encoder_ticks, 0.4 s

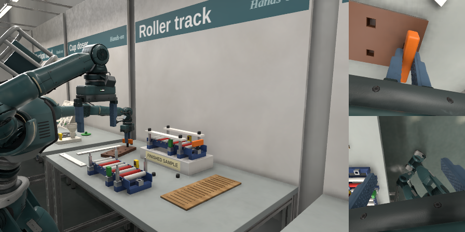R joints 140 69 -106 103 -64 116 -95, 358 -360 340, 0 0 -100, -73 -68 0, 110. L joints 85 62 -92 42 -87 84 -56, 485 616 63, 0 0 -100, 59 80 0, 15. Torso joints 399. Base. Camera 415 -1147 468, 22 97 -13, 97 -22 1
3645,2829,841,3226,1317,3364,968,110,3020,2756,998,2530,1058,3007,1405,15,399,0,0,2048

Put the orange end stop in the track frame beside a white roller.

3645,2830,841,3226,1316,3364,968,110,3076,2766,1004,2553,1034,3063,1425,0,399,0,0,2048
